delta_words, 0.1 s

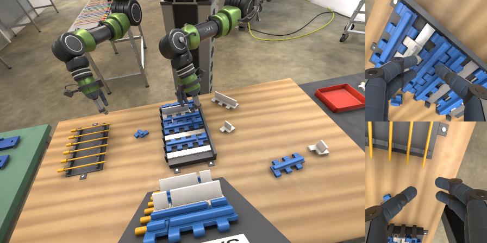R -367 454 478, -4 100 8, -45 -9 89, 27, tips 0 -22 145, 12 21 146, -12 21 146. L -24 472 476, -9 99 7, 66 11 -74, 26, tips 0 22 146, 12 -21 147, -12 -21 147. Base. Camera 576, -8 77 64, 100 10 0

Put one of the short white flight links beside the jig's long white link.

R right 0 close 1t500500500i500499499m500499499 L right 24 down 4 near 9 ccw 12 open 1t500500500i500500500m500500500 B500500500
